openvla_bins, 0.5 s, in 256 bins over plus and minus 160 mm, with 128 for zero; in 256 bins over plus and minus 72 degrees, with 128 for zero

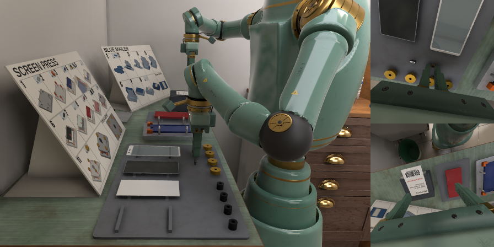R 21 -221 1168, -5 95 31, 5 31 -95, 110. L 31 77 770, -5 95 31, -5 -31 95, 12. Base. Camera 334, 5 -95 -31

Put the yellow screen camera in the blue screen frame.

128 128 128 128 128 128 255 128 128 128 128 128 128 10 128 128 128
